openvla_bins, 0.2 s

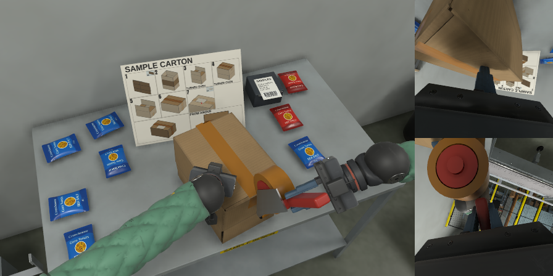R 189 140 811, -89 42 19, 43 90 -2, 22. L 28 95 1009, 17 -14 98, -97 -21 13, 0. Base. Camera 1110, 2 -60 -80

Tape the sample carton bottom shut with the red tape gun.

145 109 114 138 130 121 0 128 128 128 128 128 128 1 128 128 128
